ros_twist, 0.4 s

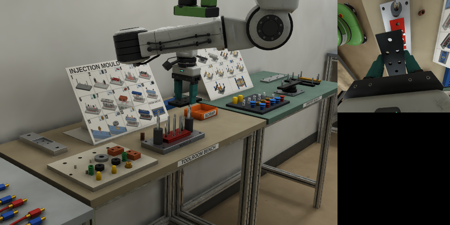R 715 -153 169, 0 0 -100, 100 0 0, 56. Base. Camera -195 997 570, 62 -72 -30, -75 -66 2

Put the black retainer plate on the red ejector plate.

twist: {linear: {x: 0.057, y: 0.052, z: -0.071}, angular: {x: 0.00, y: 0.00, z: 0.00}}
gripper: {position: 0.045}
cmd_vel: {linear: {x: 0.000, y: 0.000}, angular: {z: 0.000}}
